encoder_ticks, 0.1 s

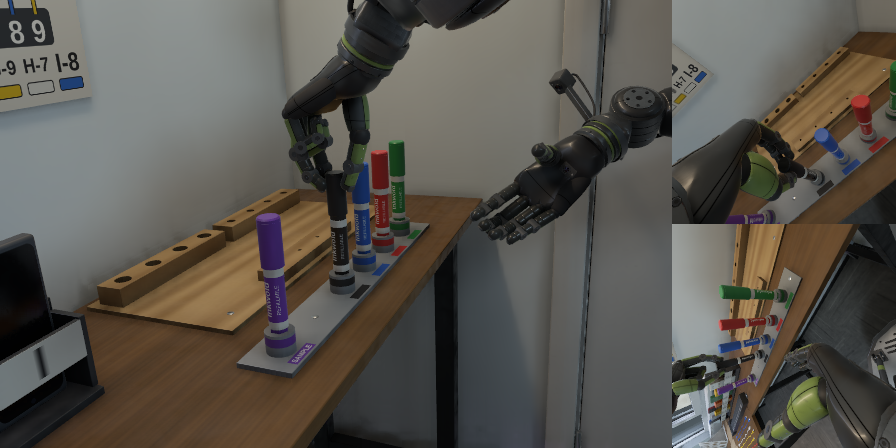R joints -22 11 -36 111 49 -38 77, 232 114 843, -6 100 8, 61 10 -79, 96, tips 15 -12 123, 21 106 124, 4 106 125, -13 107 122, -28 104 102. L joints -14 65 -16 137 18 -73 67, 336 308 881, -1 0 -100, -97 -24 1, 14, tips 15 -31 124, 24 -59 126, 6 -59 126, -10 -43 56, -22 -42 51. Torso joints 478. Camera -161 775 1045, 70 -65 -30, -70 -71 -6
1797,2173,1643,3308,2605,1621,2918,96,15,-12,123,21,106,124,4,106,125,-13,107,122,-28,104,102,1889,2786,1868,3610,2252,1220,2812,14,15,-31,124,24,-59,126,6,-59,126,-10,-43,56,-22,-42,51,478

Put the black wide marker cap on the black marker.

1797,2173,1643,3308,2605,1621,2919,96,15,-12,123,21,106,124,4,106,125,-13,107,122,-28,104,102,1882,2786,1868,3608,2246,1226,2813,0,15,-48,119,23,-52,123,6,-50,121,-10,-43,56,-21,-41,52,478
